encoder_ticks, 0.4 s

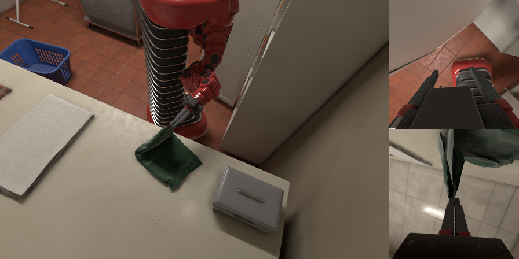R joints 109 10 29 34 3 -34 40, -284 -618 1058, -88 -46 -14, 48 -87 -15, 2. L joints -6 4 -33 36 -87 -39 -50, 407 168 697, 0 0 -100, 0 -100 0, 80. Torso joints 566. Camera -451 -1032 1750, 29 45 -84, 92 -38 12
3292,2158,2380,2432,2083,1666,2504,2,1978,2098,1667,2456,1053,1607,1484,80,566

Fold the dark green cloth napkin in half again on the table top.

3240,2162,2393,2417,2148,1681,2294,0,1978,2098,1667,2457,1053,1607,1484,80,566
